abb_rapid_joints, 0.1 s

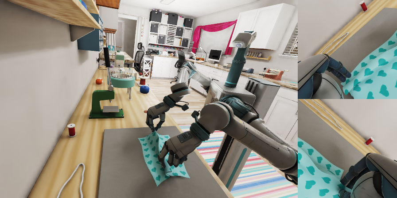R joints 120 -20 77 72 68 75 -128, 440 304 63, 0 0 -100, 91 42 0, 1, tips 17 37 120, 25 53 120, 6 53 122, -8 29 64, -17 31 57. L joints 112 126 91 133 -76 -96 58, 347 480 63, 0 0 -100, -91 -41 0, 52, tips 15 -14 122, 23 -81 123, 6 -81 123, -9 -32 78, -19 -32 70. Torso joints 627. Camera 402 848 431, 13 -92 -37, -98 -19 11
T_ROB_R: MoveAbsJ [120.2,-19.8,77.2,72.4,68.0,74.7,-127.9], vmax, fine, tool0;
T_ROB_R: g_MoveTo 0.7;
T_ROB_R: Set_thumb [16.8,37.3,120.4];
T_ROB_R: Set_index [24.6,53.1,120.4];
T_ROB_R: Set_middle [6.3,53.0,122.1];
T_ROB_R: Set_ring [-7.5,29.2,64.1];
T_ROB_R: Set_little [-17.0,30.6,56.7];
T_ROB_L: MoveAbsJ [111.9,126.5,90.9,132.8,-76.1,-96.3,58.2], vmax, fine, tool0;
T_ROB_L: g_MoveTo 51.6;
T_ROB_L: Set_thumb [14.9,-14.2,121.8];
T_ROB_L: Set_index [23.3,-80.7,122.8];
T_ROB_L: Set_middle [6.1,-80.9,122.8];
T_ROB_L: Set_ring [-8.6,-31.7,78.2];
T_ROB_L: Set_little [-18.5,-32.5,70.3];
Set_torso [626.9];

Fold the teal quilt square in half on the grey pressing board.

T_ROB_R: g_MoveTo 0.0;
T_ROB_R: Set_thumb [16.7,51.9,114.5];
T_ROB_R: Set_index [21.7,43.6,116.5];
T_ROB_R: Set_middle [5.5,44.8,118.0];
T_ROB_R: Set_ring [-7.9,29.2,63.5];
T_ROB_R: Set_little [-16.8,30.6,57.6];
T_ROB_L: MoveAbsJ [111.9,127.0,89.6,133.2,-77.5,-95.0,57.8], vmax, fine, tool0;
T_ROB_L: g_MoveTo 51.5;
T_ROB_L: Set_thumb [15.0,-14.0,121.7];
T_ROB_L: Set_index [23.2,-80.3,122.8];
T_ROB_L: Set_middle [6.1,-80.5,122.8];
T_ROB_L: Set_ring [-8.7,-31.6,77.8];
T_ROB_L: Set_little [-18.0,-32.0,69.9];
